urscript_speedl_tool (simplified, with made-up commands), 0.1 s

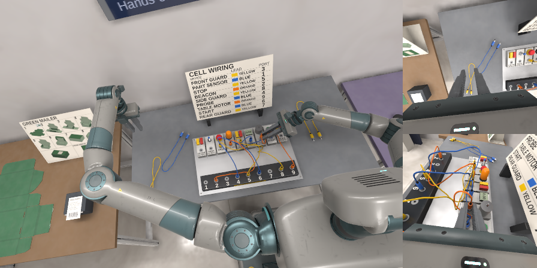R 159 1095 537, -74 67 -10, -13 0 99, 13. L -443 885 518, 0 100 1, 99 0 13, 27. Base. Camera 1163, -13 88 46, 99 15 0

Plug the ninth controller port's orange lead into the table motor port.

right: speedl(in_tool([-0.024, -0.004, 0.017, 0.00, 0.00, 0.00]), a=5)
right: rq_move(255)
left: speedl(in_tool([0.000, 0.000, 0.000, 0.00, 0.00, 0.00]), a=5)
left: rq_move(202)
set_base([0.000, 0.000, 0.00])
